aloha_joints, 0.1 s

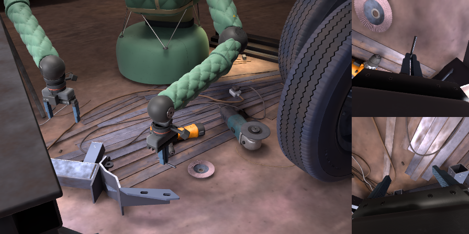R joints 83 24 -109 76 -92 67 -127, 882 -87 168, 0 0 -100, 0 100 0, 110. L joints 52 30 -53 59 55 -85 -90, 947 343 99, 0 -1 -100, 94 -35 0, 5. Torso joints 104. Camera 1885 720 909, -80 -28 -53, -31 95 -3
[0.913, 0.517, -0.928, 1.027, 0.959, -1.484, -1.577, 0.04, 1.443, 0.423, -1.896, 1.323, -1.603, 1.173, -2.215, 1.00, 0.104]

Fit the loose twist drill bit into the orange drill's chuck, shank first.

[0.908, 0.521, -0.920, 1.034, 0.953, -1.487, -1.529, 0.00, 1.443, 0.422, -1.896, 1.323, -1.603, 1.173, -2.215, 1.00, 0.104]
